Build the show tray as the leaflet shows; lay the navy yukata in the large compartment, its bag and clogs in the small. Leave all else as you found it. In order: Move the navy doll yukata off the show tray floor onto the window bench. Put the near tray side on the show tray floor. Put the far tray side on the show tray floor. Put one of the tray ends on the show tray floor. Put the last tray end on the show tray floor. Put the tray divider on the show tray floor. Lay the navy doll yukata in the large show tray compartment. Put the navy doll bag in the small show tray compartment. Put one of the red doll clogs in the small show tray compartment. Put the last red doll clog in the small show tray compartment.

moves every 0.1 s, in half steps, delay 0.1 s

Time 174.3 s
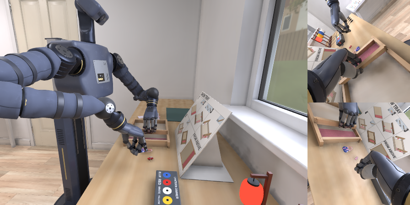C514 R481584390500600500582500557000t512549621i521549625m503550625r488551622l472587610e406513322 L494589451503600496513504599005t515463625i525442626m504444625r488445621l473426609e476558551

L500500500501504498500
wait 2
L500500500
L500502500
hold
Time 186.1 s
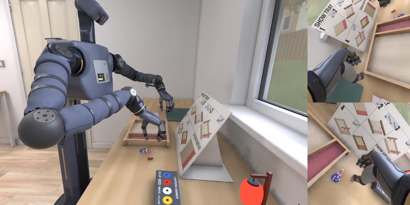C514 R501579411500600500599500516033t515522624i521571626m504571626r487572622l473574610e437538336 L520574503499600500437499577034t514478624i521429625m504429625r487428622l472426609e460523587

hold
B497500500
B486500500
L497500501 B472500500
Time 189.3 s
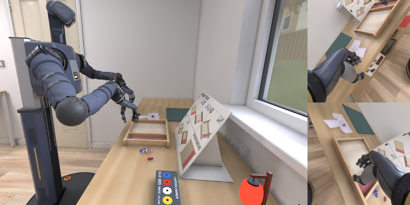C514 R466579464500600500584500555033t515522624i521571626m504571626r487572622l473574610e436538370 L448575557499600500411499546034t514478624i521429625m504429625r487428622l472426609e359523610

R521502535 L542504509
R529502549500502500500 L557508512500498500500
R536504564 L572510513
R542508573500502500500 L582510515501498498500
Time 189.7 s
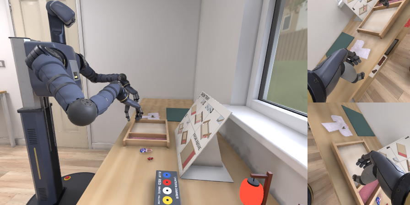C514 R471579473500600500584500554033t515522624i521571626m504571626r487572622l473574610e441540378 L458576559499600500411499545034t514478624i521429625m504429625r487428622l472426609e365531607

R544508578 L584510514501498498500
R542504577501502498500 L584510514501498498500
R542502577501504498500e531500579 L582508515501496498500
R544500578 L582508515
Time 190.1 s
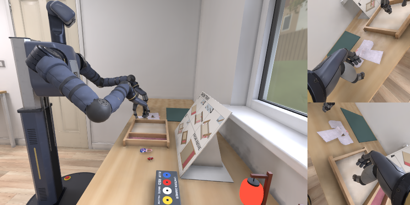C514 R481580490500600500585500553033t515522624i521571626m504571626r487572622l473574610e448544395 L477578562499600500410499544034t514478624i521429625m504429625r487428622l472426609e380541601

R544500578 L582508515501498498500
R540502576500502500500 L583512513501498498500
R540502576 L579522512
R541500574501502498500 L569536508501498498500
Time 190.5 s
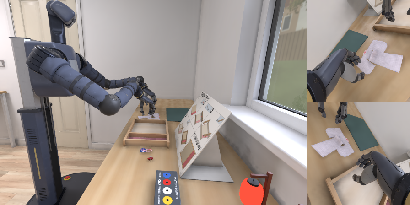C514 R490581507499600499586501551033t515522624i521571626m504571626r487572622l473574610e454543413 L495581565499600500410500543034t514478624i521429625m504429625r487428622l472426609e395544593

R541502574 L548550503
R541506574501502498500 L525556496
R538516571 L510546497
R534528564503502499500e498474571 L504530499
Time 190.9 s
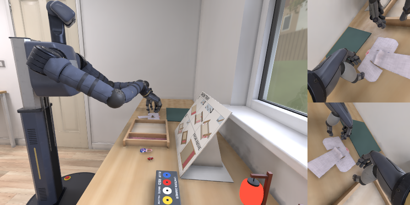C514 R500582523500600499586501550034t515522624i521571626m504571626r487572622l473574610e455540432 L504592565500600500409500542034t514478624i521429625m504429625r487428622l472426609e405547586

R528544540e502472547 L503514499
R522552516501502498500e503480527
R511546504e502492513
R506530502
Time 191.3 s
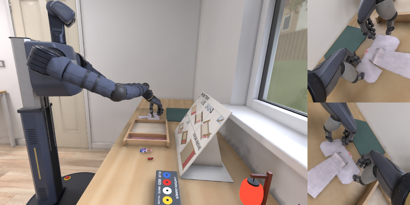C514 R505592531500600499587501549034t515522624i521571626m504571626r487572622l473574610e455535444 L505595565500600500409500542034t514478624i521429625m504429625r487428622l472426609e405548584

hold
hold
R501500498
R501502498
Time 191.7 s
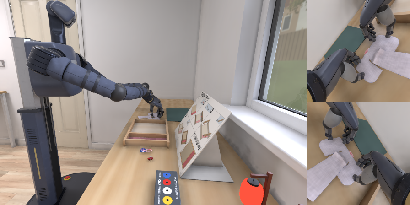C514 R506594531500600499587500549034t515522624i521571626m504571626r487572622l473574610e454535445 L505594565500600500409500542034t514478624i521429625m504429625r487428622l472426609e405548584

hold
hold
hold
R500504500e504492499 L500504500
R500508500 L501506498
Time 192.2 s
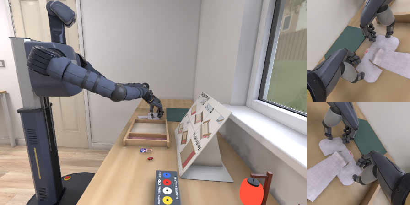C514 R506595531500600499587500549034t515522624i521571626m504571626r487572622l473574610e454535445 L505594565500600500409500542034t514478624i521429625m504429625r487428622l472426609e405548584

R500508500e504490501 L499510497
R499510502 L498510499
R500508500 L498510499
R497508501 L498508499
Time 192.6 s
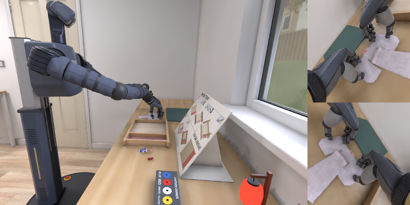C514 R506597531500600499587500549034t515522624i521571626m504571626r487572622l473574610e455533445 L505596565500600500409500542034t514478624i521429625m504429625r487428622l472426609e405549584

L498506499
hold
Ri500500499
hold
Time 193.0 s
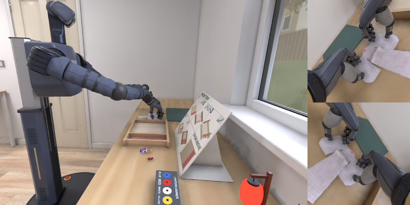C514 R506598532500600499587500549033t515522624i521571625m504571625r487572622l473574610e455534446 L504598565500600500409500542034t514478624i521429625m504429625r487428622l472426609e404549584

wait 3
R498502499
L500502500
R500504500 L500504500
hold
L500506500
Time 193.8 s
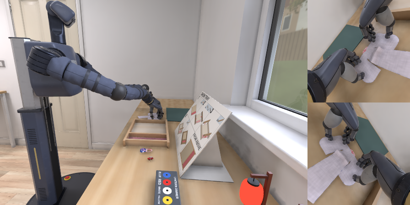C514 R505598532500600499587500549033t515522624i521571625m504571625r487572622l473574610e455534446 L504598565501600500409500542034t514478624i521429625m504429625r487428622l472426609e404549584

Rm500501500
hold
Lt501500501m500499500
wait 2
Rt501504500i500497501m500496500r500495500l500497500 Lt501496500i500504500m500504500r500505500l500504500
Rt500505500m500495500 L499506497t501494500i500505500l500505500
R501506504i500496500m500495500r500494500l500496500 L500504494i500505500m500505500r500505500l500505500
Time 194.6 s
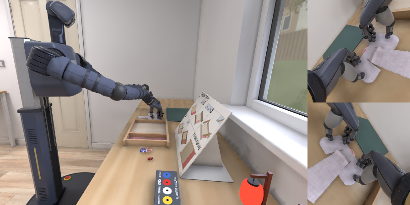C514 R505598532500600499587500549031t515524624i521570626m504569625r487569622l473572610e455534446 L504598565500600500409500542031t515476625i521430625m504431625r487431622l472428609e405549584

R500506506t500505500i500493500m500495500r500494500l500495500 L500506494t500495500i500505500m500505500r500506500l500505500
R501504504t500505500m500495500r500494500 L500506494t500495500i500505500m500505500l500505500
R501504503i500494500m500495500r500494500l500495500 Lt500495500i500505500m500505500r500506500l500505500
Rt500504500i500493500m500495500r500494500l500495500 Lt501495500i500505500m500505500r500506500l500505500
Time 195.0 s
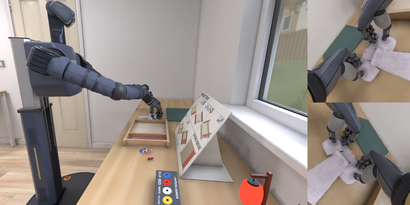C514 R505598533500600500587500549018t515530625i521563626m504563625r487562622l473567610e454534447 L504598564501600500409500542018t514470625i521437625m504437625r487437622l472435609e405549583

Rt500505500i500494500m500495500r500494500l500494500 L501504498t501495500i500505500m500505500r500506500l500505500
Rt501505500i500493500m500495500r500494500l500494500 Lt500495500i500505500m500505500r500506500l500506500
Rt501505500i500493500m500495500r500494500l500494500 Lt500494500i500506500m500505500r500506500l500506500
R501506498t500505500i500493499m500495500r500494500l500494500 Lt500494500i500506500m500505500r500506500l501506500
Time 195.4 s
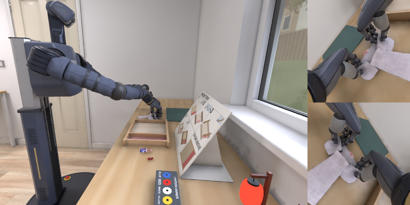C514 R505598533500600500587500549007t515534625i521556626m504557626r487554622l472560610e454534447 L504598564500600500409500542007t515465625i521442626m504443625r487445622l472441609e405549583

Rt500506500i500492498m500495500r500494499l500494500 Lt500494500i500506500m500505500r500506500l501506500
Rt500506500i500493498m500494500l500494499 Lt500493500i500507499m500505500r500505499l500506500
R501504498m500494499l500494499 Lt500492499i500508498m500506499l500505500
Rt500505499i499497499m500498499 Lt501495499m500507499
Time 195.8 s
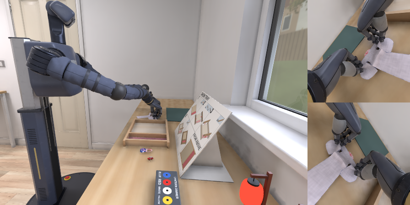C514 R505598533500600500587500549000t515537626i522552626m504552626r487548621l472552609e454534447 L504597563501600500409501542000t514462626i522447627m504447627r487452622l472449610e405549583

Rt502519493i498489496m500495497 L499508502t502482493i498511496m500506497r500501500
Rt503532485i497482492m501491495 Lt504467486i497518493m501509495
Rt505540479i497476489m501488494 Lt506457478i497523489m501512493
hold
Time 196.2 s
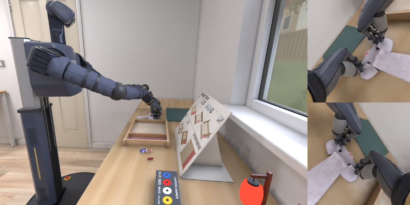C514 R505598533500600500587500549000t516540625i523552626m504551626r487548621l472549609e454534447 L504597563501600500409501542000t515461626i523448626m504448626r487453621l472451609e405549583

Rm501489494
Lt505459479i496524489
L500504500
R501498498t505538479 L497500501
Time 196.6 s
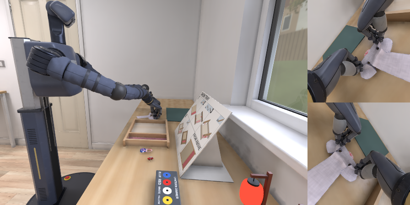C514 R505598533500600500587500549000t515541625i522553626m502549625r487548621l472549609e454534447 L504598563501600500409500542000t514460626i522448626m501450626r487453621l472451609e405549583

R501490498 L497492501
R499478497 L496478501
R493466495 L493464502
R486454497 L485454501
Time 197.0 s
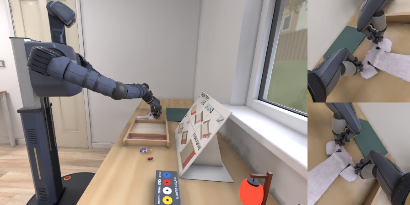C514 R505594533500600500587500549000t515541625i522553626m502549625r487548621l472549609e455533446 L504594564500600500409500542000t514459626i522448626m501450626r487453621l472451609e404549584

R480450497 L479450499
R478450496e515478482 L477452500
R475452497e516470485 L477454500
R475454497 L475452499
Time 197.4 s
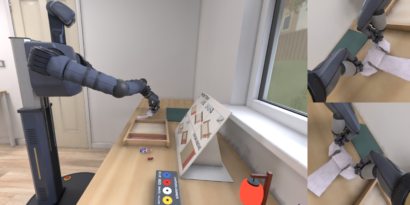C514 R500584532500600500587500549000t515541625i522553626m502549625r487548621l472549609e458529442 L499584563501600500409500542000t514459626i522448626m501450626r487453621l472451609e401546588

R473456499 L475452499
R473454499e510478491 L475452499
R475454499e513468492 L473452499
R475454499 L472452501
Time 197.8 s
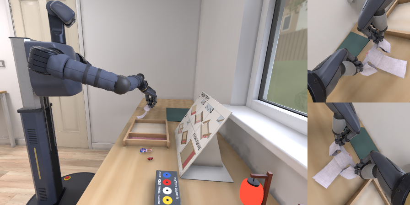C514 R495573532500600500587500549000t515541625i522553626m502549625r487548621l472549609e460524440 L494574563501600500409500542000t514459626i522448626m501450626r487453621l472451609e398543593

R473452499 L474452501
R475450499 L476450502
R475454499e507474498 L477452500
R477452498 L477452500
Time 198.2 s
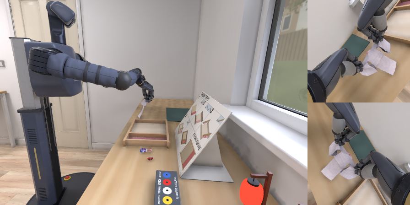C514 R489563532500600500587500549000t515541625i522553626m502549625r487548621l472549609e462519439 L488563563501600500409500542000t514459626i522448626m501450626r487453621l472451609e395540597

R480452497 L478452501
R478450496 L477452500
R478452496 L475452499
R480456497 L479456499
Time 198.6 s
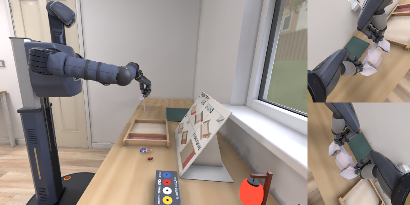C514 R485554532500600500587500549000t515541625i522553626m502549625r487548621l472549609e464514439 L483554563500600500409500542000t514459626i522448626m501450626r487453621l472451609e393536600

R483464500 L485464501
R489474500 L489474500
R492484499 L494484500
hold
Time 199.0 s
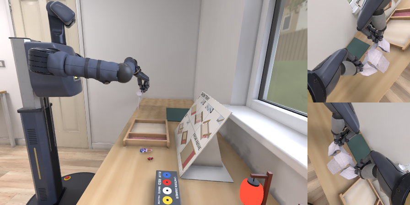C514 R481546532500600500587500549000t515541625i522553626m502549625r487548621l472549609e464510439 L480546563500600500409500542000t514459626i522448626m501450626r487453621l472451609e393533601

L500498500
hold
hold
hold
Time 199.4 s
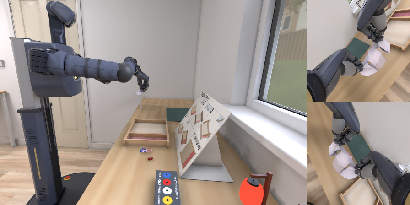C514 R481545532500600500587500549000t515541625i522553626m502549625r487548621l472549609e464510439 L479545563500600500409500542000t514459626i522448626m501450626r487453621l472451609e393533602

hold
hold
hold
hold
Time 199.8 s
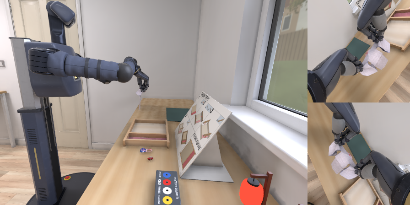C514 R481545532500600499587500549000t515541625i522553626m502549625r487548621l472549609e464510439 L479545563500600500409500542000t514459626i522448626m501450626r487453621l472451609e393533602

hold
hold
hold
hold
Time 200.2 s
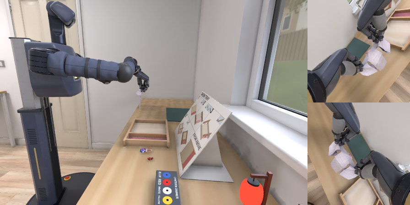C514 R481545532500600499587500549000t515541625i522553626m502549625r487548621l472549609e464510439 L479545563500600500409500542000t514459626i522448626m501450626r487453621l472451609e393533602

hold
hold
hold
hold
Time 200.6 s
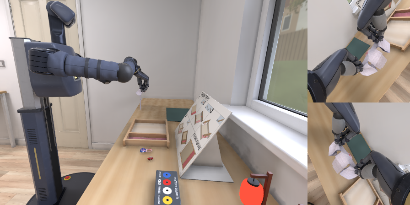C514 R481545532500600499587500549000t515541625i522553626m502549625r487548621l472549609e464510439 L479545563500600500409500542000t514459626i522448626m501450626r487453621l472451609e393533602

hold
hold
hold
hold
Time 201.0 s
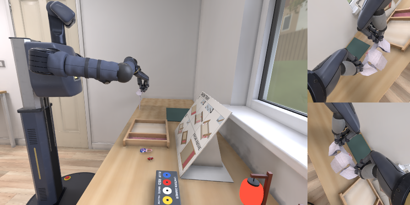C514 R481545532500600499587500549000t515541625i522553626m502549625r487548621l472549609e464510439 L479545563500600500409500542000t514459626i522448626m501450626r487453621l472451609e393533602

hold
hold
hold
hold
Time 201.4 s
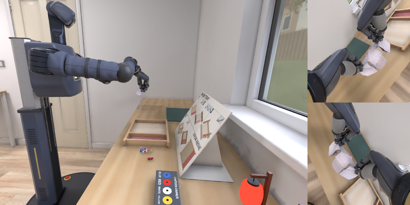C514 R481545532500600499587500549000t515541625i522553626m502549625r487548621l472549609e464510439 L479545563500600500409500542000t514459626i522448626m501450626r487453621l472451609e393533602

hold
hold
hold
hold
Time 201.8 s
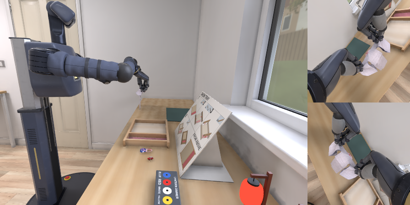C514 R481545532500600499587500549000t515541625i522553626m502549625r487548621l472549609e464510439 L479545563500600500409500542000t514459626i522448626m501450626r487453621l472451609e393533602

hold
hold
R498500493 L498498493
R499500485 L497500484
R499500472 L499500472
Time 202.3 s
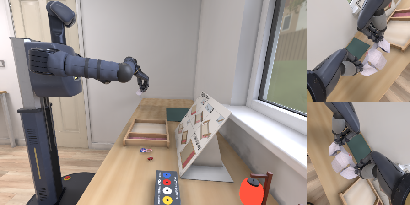C514 R480545531500600499587500549000t515541625i522553626m502549625r487548621l472549609e464510439 L479545562500600500409500542000t514459626i522448626m501450626r487453621l472451609e393533601

R498502463500502500500e507498464 L500502460500502500500
R498504453 L499502449
R496504445500502500500 L499502444500502500500
R497504444 L500502442
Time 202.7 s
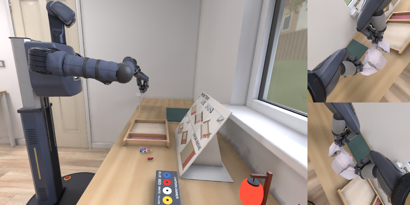C514 R480545524500600500587500548000t515541625i522553626m502549625r487548621l472549609e466510432 L479546554500600500409500542000t514459626i522448626m501450626r487453621l472451609e396534599

R497502444500502500500 L500502442500502500500
R497502444 L499502444500504500500
R497502444499502502500 L499502444
R497502444499504502500 L499502444500502500500
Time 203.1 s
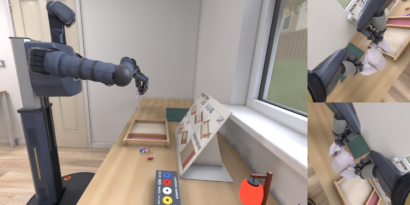C514 R480546511501600500588499547000t515541625i522553626m502549625r487548621l472549609e466512420 L479546542500600500410500544000t514459626i522448626m501450626r487453621l472451609e402537595

R495502443e494498445 L501502445500502500500
R495504443 L501502445
R497504444500502500500 L499502444500502500500
R497506444 L496506445
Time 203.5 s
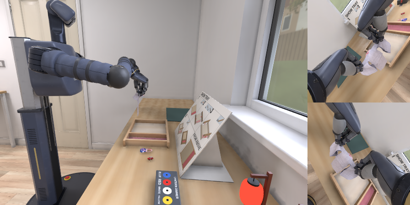C514 R479547499500600500589500546000t515541625i522553626m502549625r487548621l472549609e465512408 L479547529500600500411500545000t514459626i522448626m501450626r487453621l472451609e408538589

R497504444497502501500 L496506447500502500500
R497502444497502501500 L498504448500504500500
R497500444500502500500 L498502446
R497502444500502500500e482496444 L499502444500502500500
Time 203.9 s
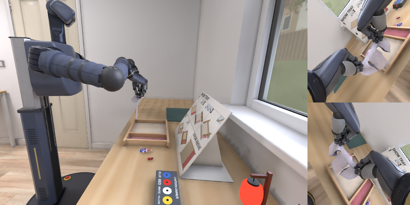C514 R478548486500600499590500544000t515541625i522553626m502549625r487548621l472549609e462513396 L478548517500600500412500547000t514459626i522447626m501450626r487453621l472451609e414540583

R497506444 L499504444
R496508445499502502500 L497506444500502500500
R494508447500502500500 L496506445
R491516450 L495516449
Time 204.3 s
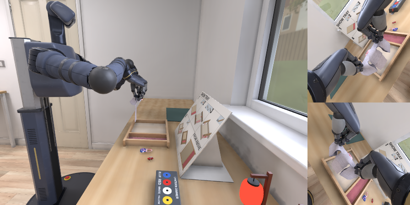C514 R477549474500600500590500543000t515541625i522553626m502549625r487548621l472549609e457513383 L478549505500600500412500548000t514459626i522447626m501450626r487453621l472451609e421542575

R492522457 L495524456
R496530471 L495530473
R497536486 L495534490
R496530499e493506495 L494530498
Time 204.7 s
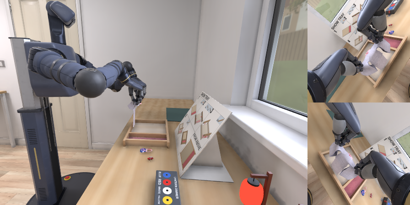C514 R476552465501600500591500542000t515541625i522553626m502549625r487548621l472549609e451515374 L477552496500600500413500548000t514459626i522447626m501450626r487453621l472451609e422545569

R497520501 L496522501
L497510501
hold
hold
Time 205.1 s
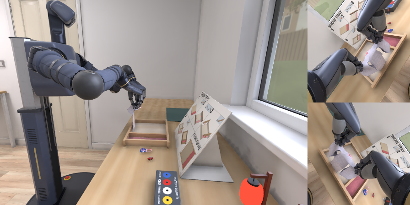C514 R475558465500600500591500543000t515541625i522553626m502549625r487548621l472549609e449516373 L476558495500600500413500548000t514459626i522447626m501450626r487453621l472451609e420547569

R500500500
hold
hold
hold
R498504499 L500504500
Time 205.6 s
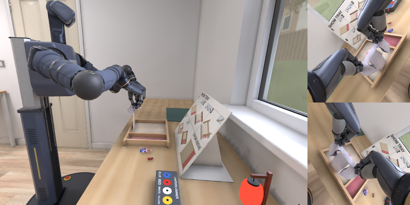C514 R475558465500600500591500542000t515541625i522553626m502549625r487548621l472549609e449516373 L476558495500600500413500548000t514459626i522447626m501450626r487453621l472451609e420547569

R498508499 L499508502
R500514500 L499514502
R503518499 L503518499
R511520500 L511520500
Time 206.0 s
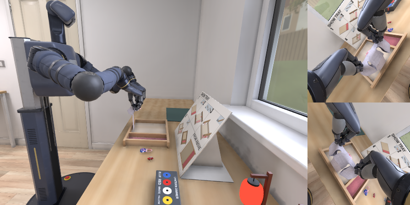C514 R475560465500600500591500542000t515541625i522553626m502549625r487548621l472549609e449517373 L476560496500600500412500548000t514459626i522447626m501450626r487453621l472451609e419548570

R520520499 L519518500
R524518498 L526516499
R526516499 L529516498
R528514499 L528514499
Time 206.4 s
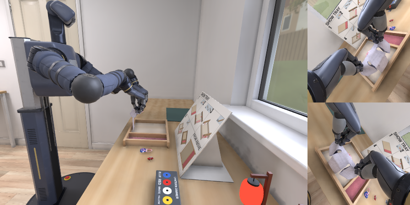C514 R480565465500600500591500542000t515541625i522553626m502549625r487548621l472549609e449519373 L481564495500600500412500548000t514459626i522447626m501450626r487453621l472451609e419549569

R528514499 L525514501
R526516499 L523516500
R526516499 L525518501
R525516501 L526518499
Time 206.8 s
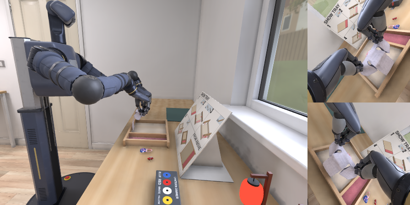C514 R486568464500600500590500543000t515541625i522553626m502549625r487548621l472549609e449520374 L487568495500600500413500549000t514459626i522447626m501450626r487453621l472451609e420549567

R523518500 L526518499
R522520499 L526520499
R522520497 L523520500
R524518498 L523520500
